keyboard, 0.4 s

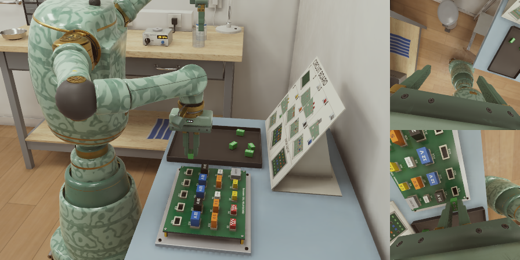R -9 556 898, 0 100 0, -99 0 15, 14. L 27 337 1475, 0 100 0, -4 0 -100, 110. Base. Camera 654, 0 48 88, 100 0 0

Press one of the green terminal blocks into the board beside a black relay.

R> a4 f24 s10 q1 x14
